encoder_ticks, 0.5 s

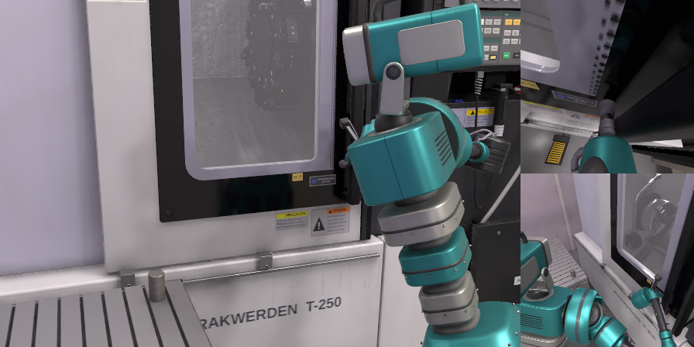R joints 138 123 -108 141 -150 76 35, 301 -469 254, 61 -62 -49, -44 -79 44, 40. Torso joints 430. Camera -161 1020 641, 42 -87 -26, -90 -44 1
3621,3448,817,3656,346,2916,2443,40,430

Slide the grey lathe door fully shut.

3589,3515,861,3636,381,2843,2384,40,430
